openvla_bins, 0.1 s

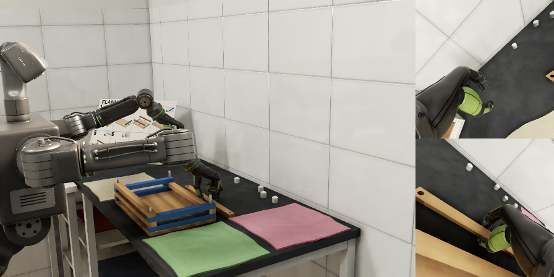R -2 202 1588, 3 98 21, 90 -12 42, 16, tips 15 32 124, 23 64 125, 6 64 124, -10 40 63, -21 40 56. L -128 32 1855, 4 98 21, -93 11 -35, 32, tips 15 -23 124, 23 -70 125, 6 -70 125, -10 -40 66, -21 -39 60. Base. Camera 549, -3 -98 -21

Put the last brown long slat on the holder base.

127 122 127 128 128 128 4 128 128 128 128 128 128 128 128 128 128 128 128 128 128 127 128 128 128 128 128 128 86 128 128 128 128 128 128 128 128 128 128 128 128 128 128 128 128 128 128
